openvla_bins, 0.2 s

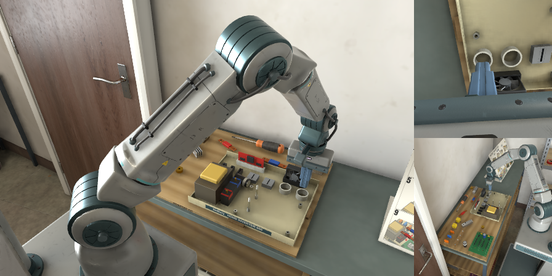R 281 128 898, 3 82 57, -86 -27 43, 0. Base. Camera 702, -2 -82 -57

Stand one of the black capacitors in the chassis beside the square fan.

128 128 128 128 128 129 1 128 128 128
